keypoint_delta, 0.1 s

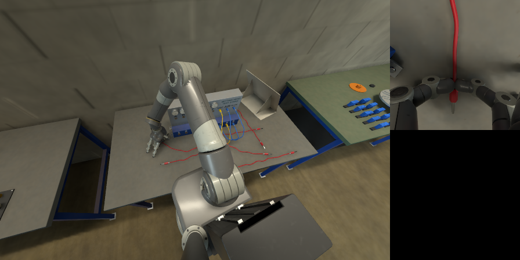R -258 896 476, -3 100 -4, -55 -5 -83, 0, tips 0 -13 155, 30 116 164, 0 9 158, -30 116 164. Base. Head -24 56. Camera 1698, 0 83 55, 100 0 0

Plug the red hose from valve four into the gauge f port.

R500494500500500500500500500t500516491i500492505m500474482r500492505 B500500500
